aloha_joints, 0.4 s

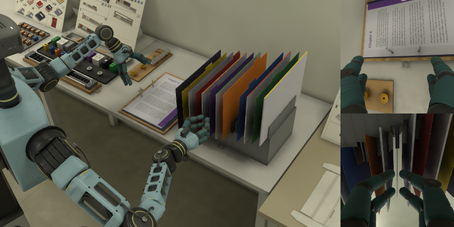R joints 21 63 -47 114 -50 -31 19, 589 -233 167, 97 24 0, -24 97 0, 7, tips 19 -11 131, 19 11 131, -19 11 131, -19 -11 131. L joints 45 27 -15 68 57 -87 16, 635 259 96, 32 -44 -84, -94 -23 -24, 112, tips 19 66 131, 19 -66 131, -19 -66 131, -19 66 131. Torso joints 673. Base. Camera -123 -1065 1211, 42 61 -67, 79 -62 -7
[0.791, 0.476, -0.265, 1.183, 0.994, -1.512, 0.281, 1.00, 0.019, 0.066, 0.131, 0.019, -0.066, 0.131, -0.019, -0.066, 0.131, -0.019, 0.066, 0.131, 0.361, 1.097, -0.827, 1.995, -0.876, -0.535, 0.337, 0.06, 0.019, -0.011, 0.131, 0.019, 0.011, 0.131, -0.019, 0.011, 0.131, -0.019, -0.011, 0.131, 0.673, 0.000, 0.000, 0.000]

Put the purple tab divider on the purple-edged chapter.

[0.790, 0.476, -0.265, 1.184, 0.994, -1.512, 0.281, 1.00, 0.019, 0.066, 0.131, 0.019, -0.066, 0.131, -0.019, -0.066, 0.131, -0.019, 0.066, 0.131, 0.440, 1.008, -0.849, 1.895, -0.835, -0.489, 0.277, 0.06, 0.019, -0.012, 0.131, 0.019, 0.012, 0.131, -0.019, 0.011, 0.131, -0.019, -0.012, 0.131, 0.673, 0.000, 0.000, 0.000]
